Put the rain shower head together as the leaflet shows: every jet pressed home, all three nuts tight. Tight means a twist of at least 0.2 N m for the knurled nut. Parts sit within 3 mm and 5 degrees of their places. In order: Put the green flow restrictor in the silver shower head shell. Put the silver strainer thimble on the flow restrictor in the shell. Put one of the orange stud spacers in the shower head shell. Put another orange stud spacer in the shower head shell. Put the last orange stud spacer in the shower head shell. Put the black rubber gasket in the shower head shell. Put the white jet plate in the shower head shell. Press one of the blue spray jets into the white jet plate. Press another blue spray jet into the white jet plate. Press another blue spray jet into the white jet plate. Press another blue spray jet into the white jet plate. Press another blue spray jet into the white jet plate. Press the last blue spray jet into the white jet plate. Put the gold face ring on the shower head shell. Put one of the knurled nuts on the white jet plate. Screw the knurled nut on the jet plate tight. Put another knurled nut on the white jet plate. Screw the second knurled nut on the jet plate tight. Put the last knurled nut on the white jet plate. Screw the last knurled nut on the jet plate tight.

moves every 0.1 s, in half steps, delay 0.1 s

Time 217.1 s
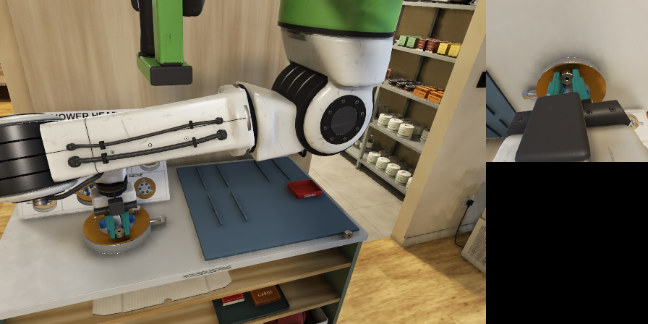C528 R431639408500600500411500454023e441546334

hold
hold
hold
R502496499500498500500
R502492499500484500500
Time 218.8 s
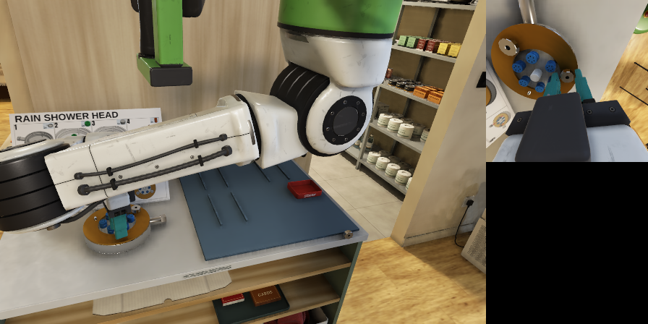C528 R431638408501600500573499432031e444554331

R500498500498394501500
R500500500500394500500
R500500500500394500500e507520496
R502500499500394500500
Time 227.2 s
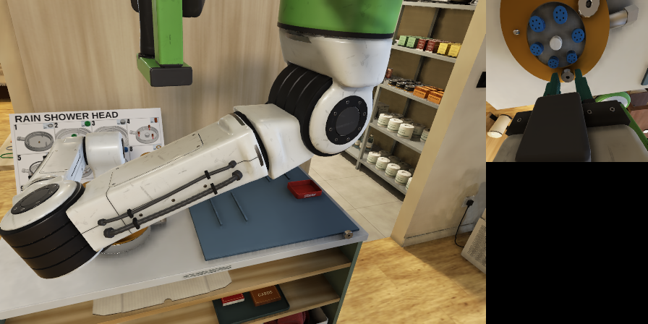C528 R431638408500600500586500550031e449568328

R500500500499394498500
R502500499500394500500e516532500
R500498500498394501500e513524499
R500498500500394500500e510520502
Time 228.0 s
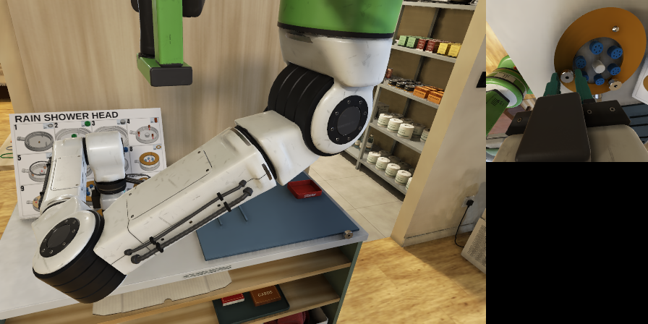C528 R431638408500600500450500587031e456580329

R500500500500398500500e522534510
R500506500500422500500
R500510500498450501500
R500508500498476501500
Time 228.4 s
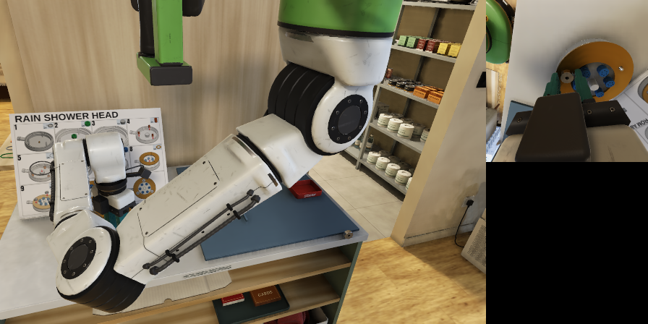C528 R431639408500600500411500545031e460587331

R500502500500492500500
R500500500
hold
hold
hold
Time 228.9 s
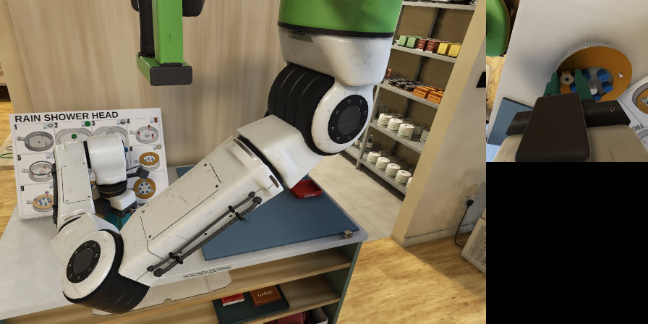C528 R431640408500600500409500542031e461587331

R500500500500500500484
hold
hold
hold
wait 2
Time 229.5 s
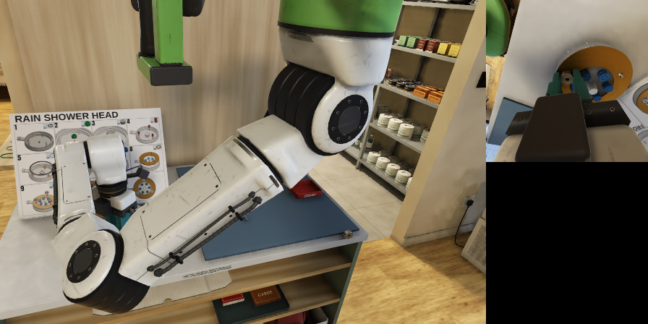C528 R431640408501600500409500542024e461587331

R500498500500526500500
R500500500500568500500e481472493
R500500500500600500500
R500500500500610500500e474458491
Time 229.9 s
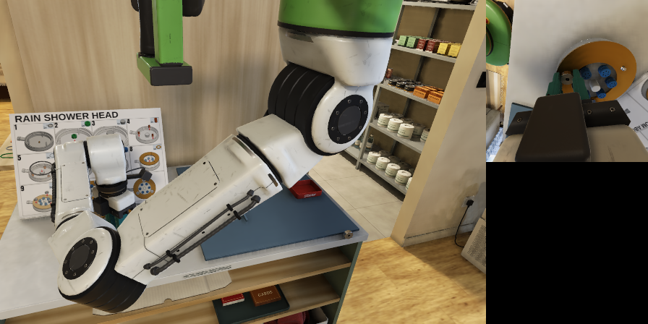C528 R431640408501600500427500569024e458583330

R500500500500612500500
R500502500501612502500e476460494
R500502500501612502500
R500502500500612500500
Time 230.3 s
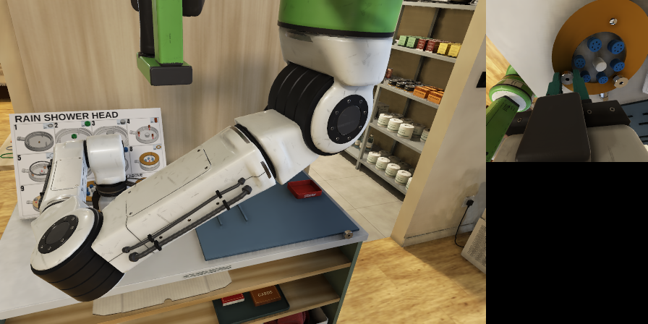C528 R431640408500600500491500600024e454576329

R500502500500612500500e480462501
R500502500500612500500
R500502500500612500500
R500502500500612500500
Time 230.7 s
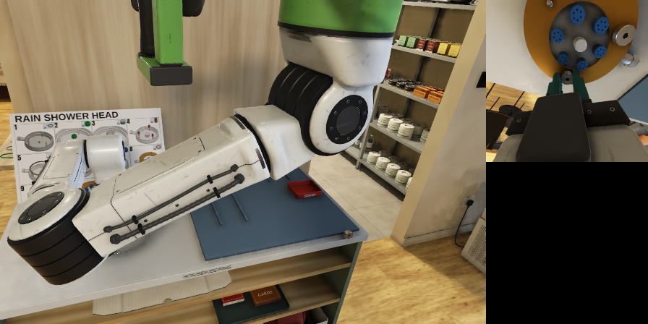C528 R431640408500600500574500567024e449567329

R500502500500612500500e484466503
R500502500500612500500
R500502500500612500500
R500502500500612500500e488472505
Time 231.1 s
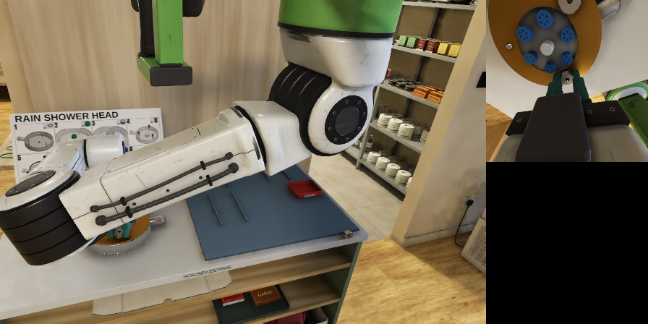C528 R431640408500600500600500491024e446561330

R500502500500612500500
R500502500500614500500
R500502500500614500500e491474505
R500502500502612499500
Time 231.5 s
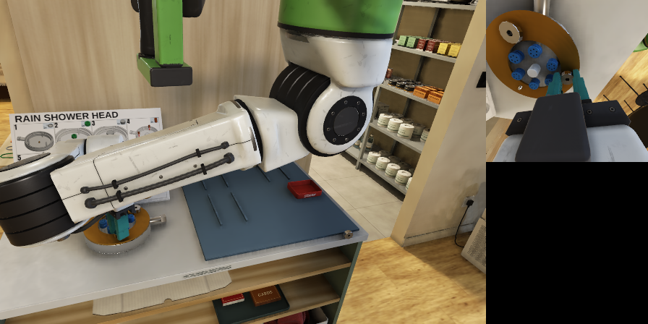C528 R431640408500600500569500427024e444557331

R500502500500612500500
R500502500501612502500
R498502501501612502500e492478507
R498502501502612499500
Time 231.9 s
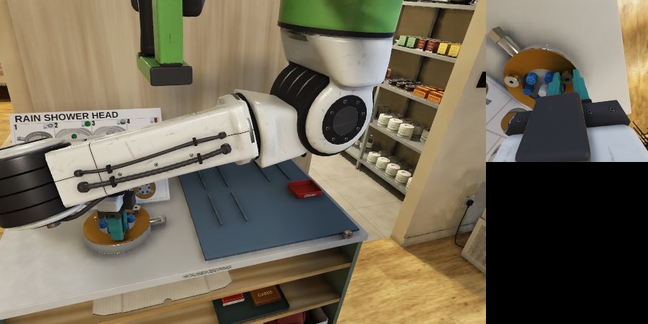C528 R431640408500600500483500401024e442551332

R498502501502612499500
R498502501501612502500e495484507
R498502501501588502500
R498502501500544500500
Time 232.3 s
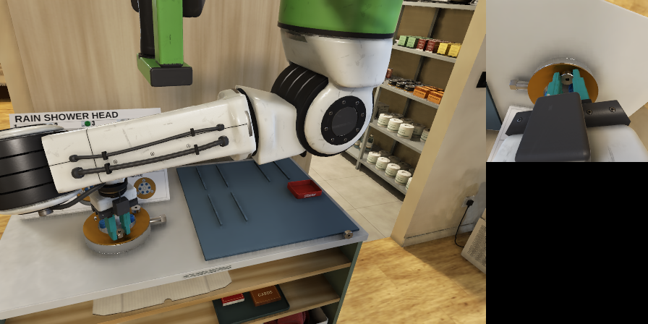C528 R431640408500600500417500444024e441547334

hold
hold
R500502500501500502515
R498502501501500502507
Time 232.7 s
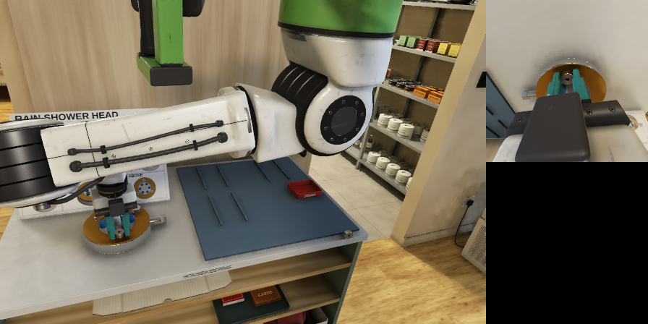C528 R431640408500600499412500453024e441547334

hold
hold
hold
hold
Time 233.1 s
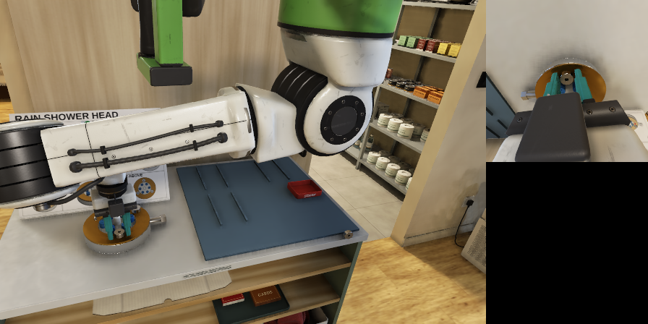C528 R431640408500600500411500454031e441547334

R502496499502496499500
R502490499500484500500
R500484500500466500500
R501488502500436500500
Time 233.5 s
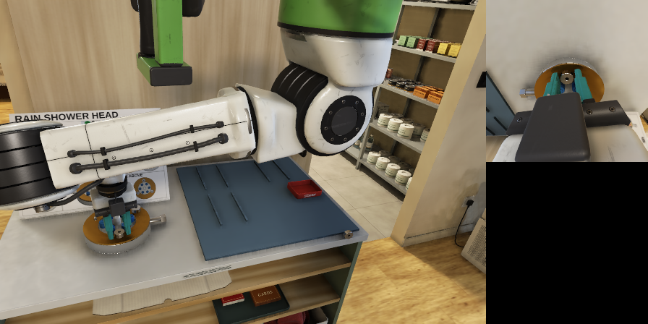C528 R431639408500600500418500443031e441547333

R500496500500408500500e503508495
R500500500500396500500
R499500498500394500500
R502500499499394498500e503512497
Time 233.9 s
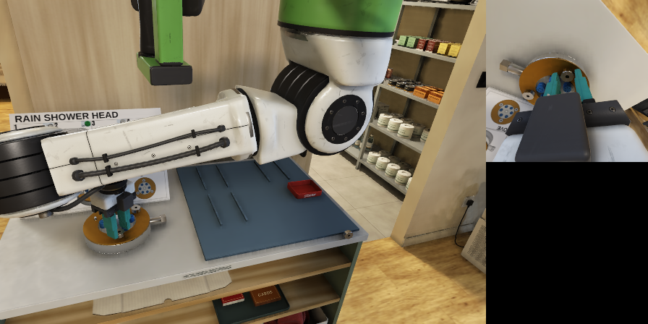C528 R431638408500600500476500403031e442550332

R500498500499394498500
R500498500500394500500
R500500500498394501500
R501500502498394501500
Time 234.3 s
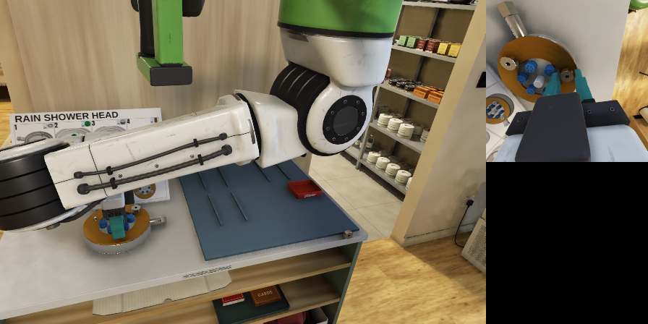C528 R431638408500600500551500414031e444554331

R500500500500394500500e506518498
R500500500500394500500
R500500500500394500500
R500500500500394500500e509524495
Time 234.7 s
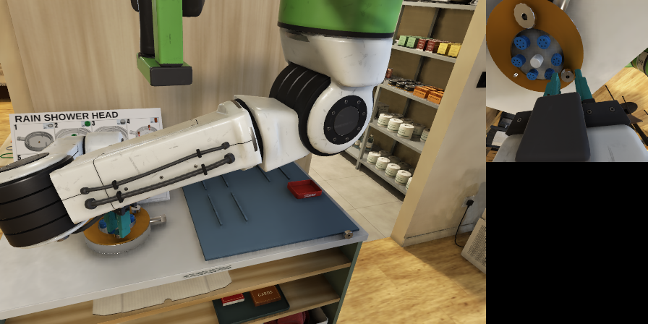C528 R431638409500600500597500475031e445558330

R502498499499394498500
R500498500499394498500
R500500500500394500500e511526498
R500500500500394500500
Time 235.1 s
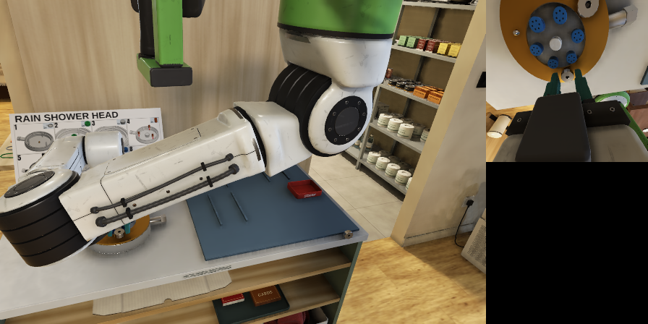C528 R431638408501600500591499542031e447563329

R502500499500394500500
R502500499498394501500e513530499
R501500502498394501500
R501500502500394500500e515530502
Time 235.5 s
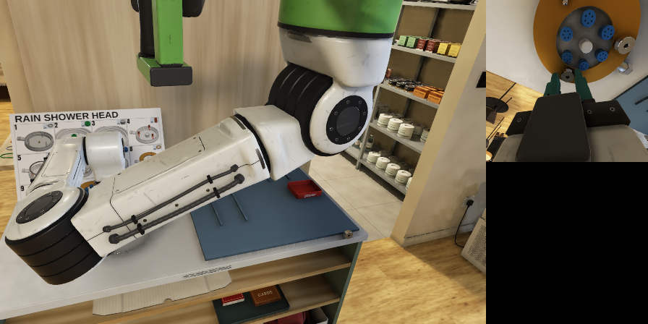C528 R431638408500600500526500597031e451570328

R500500500500394500500
R500498500500394500500
R500500500500394500500e518534503
R500500500500394500500
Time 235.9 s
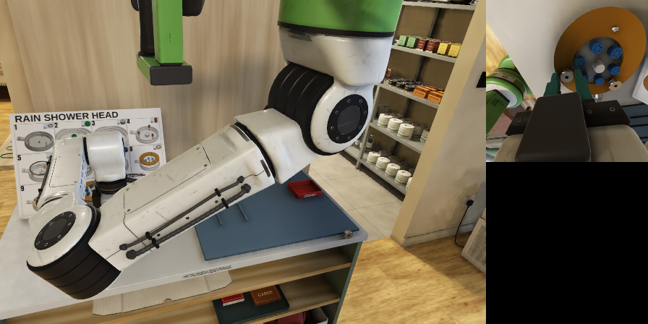C528 R431638408500600500450500587031e455578329

R500500500500398500500
R502506499500422500500e518528505
R502512499500450500500
R500510500500476500500
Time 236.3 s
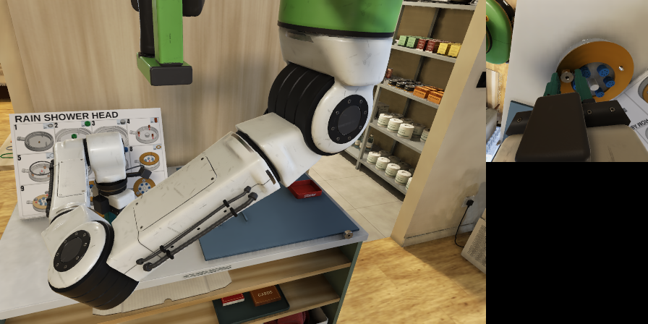C528 R431639408500600500411500545031e459584330

hold
hold
hold
R500500500500500500484
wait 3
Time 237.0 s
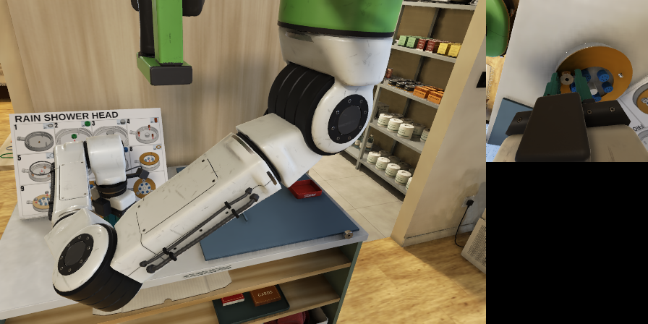C528 R431640408500600500409500542031e459585330

hold
hold
R500498500500524500500
R500500500500568500500
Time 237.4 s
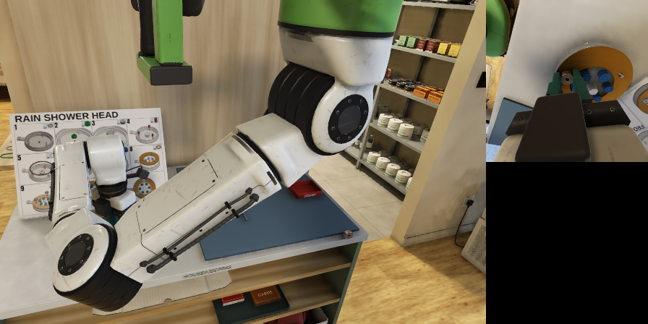C528 R431640408501600500410500544024e459584330

R500500500500600500500e475462493
R500500500500612500500
R500500500500612500500e475458495
R500502500501612502500
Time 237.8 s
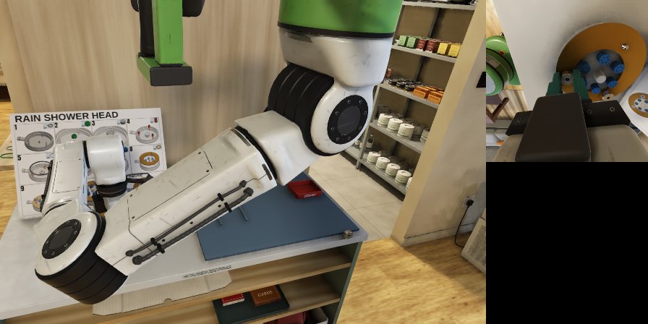C528 R431640408501600500461500592024e453576329

R500502500501612502500
R500502500500612500500e482464500
R500502500500612500500
R500502500500612500500
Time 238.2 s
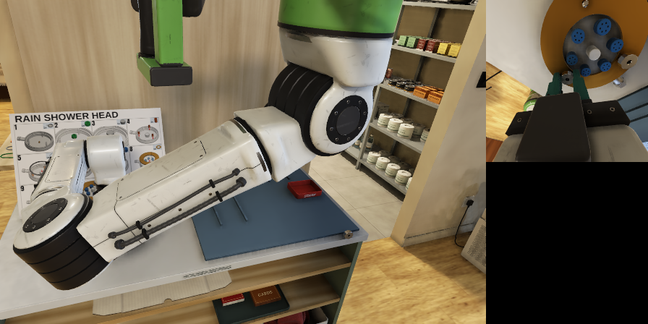C528 R431640408500600500541500591024e450568329

R500502500500612500500e484466503
R500502500500612500500
R500502500500612500500
R500502500500612500500e488472505
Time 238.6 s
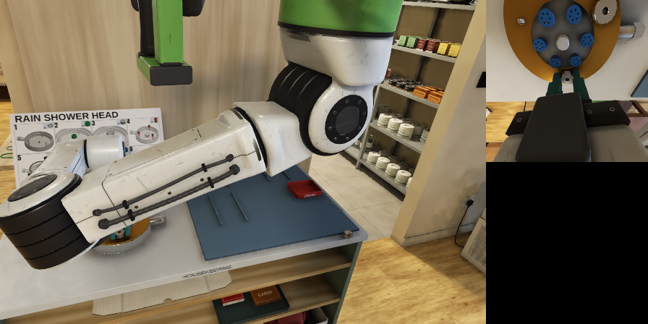C528 R431640408500600500591500541024e447563329

R500502500500612500500
R500502500500612500500
R500502500502612499500e491478505
R500502500502612499500
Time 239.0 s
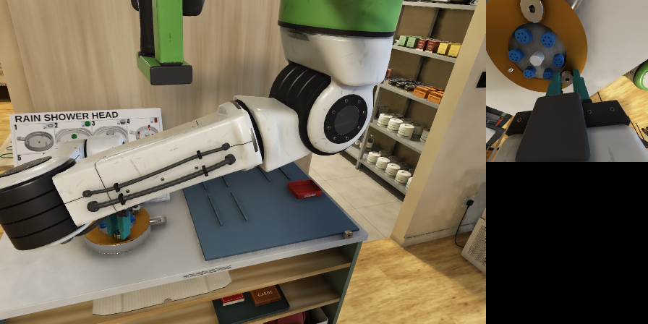C528 R431640408500600500588500452024e444556331

R499502498500612500500
R499502498501612502500e491476508
R500502500501612502500
R498502501501612502500
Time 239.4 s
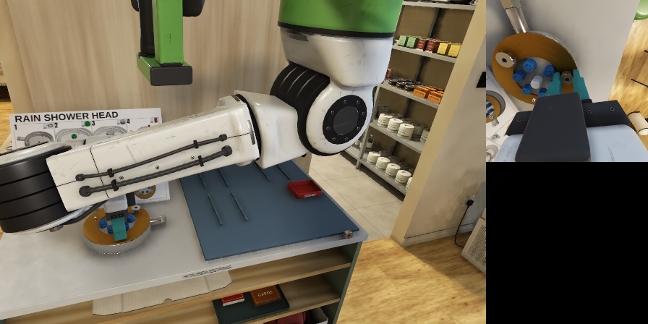C528 R431640408501600500534500406024e443553332

R498502501501612502500
R498502501501612502500e494480508
R498502501501612502500
R498502501500612500500
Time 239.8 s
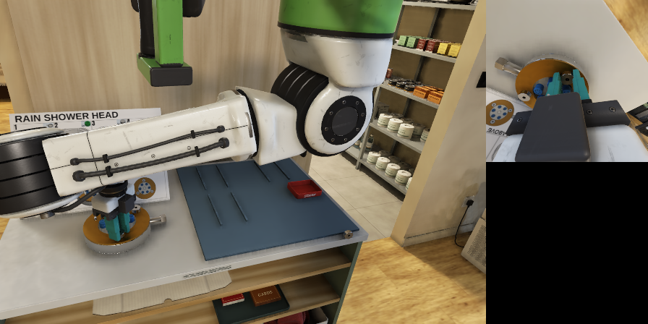C528 R431640408500600500445500416024e441548334

R498502501500588500500
R498502501502544499500
hold
hold
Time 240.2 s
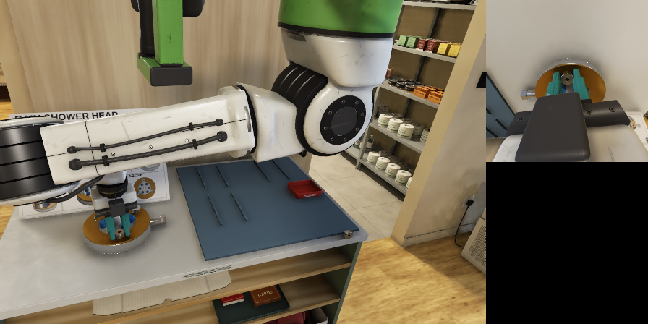C528 R431640408501600499412500453024e441547334

R498502501501500502500
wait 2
R498502501500498500514
R498502501500498500507
hold
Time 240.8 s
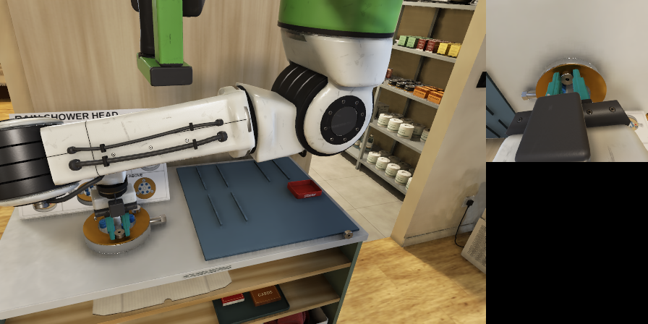C528 R431640408501600499412500453024e441547334

hold
hold
hold
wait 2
R500494500501490502500
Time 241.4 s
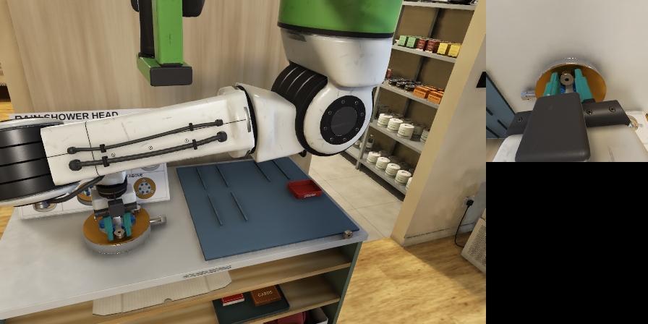C528 R431641408501600500412500453031e441547334

R500484500501476502500
R500482500500452500500e499488496
R503490500499422498500
R500498500500400500500
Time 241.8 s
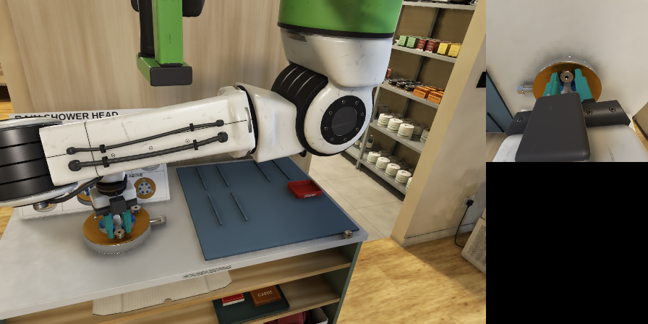C528 R431638408500600500427500432031e441546333

R500500500500394500500
R500500500500394500500e505514496
R500500500500394500500
R500500500500394500500
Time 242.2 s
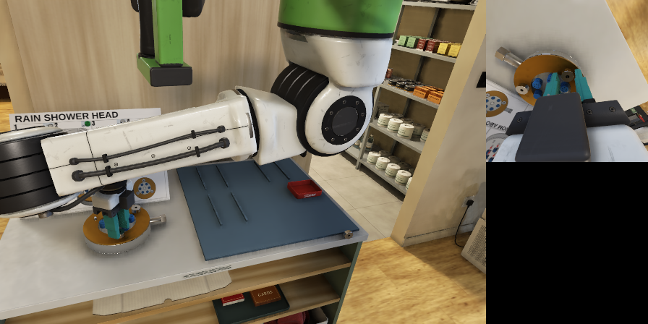C528 R431638408501600500485500401031e442549332

R502500499500394500500e505516496
R500500500497394500500
R500498500499394498500
R500498500500394500500e506518495
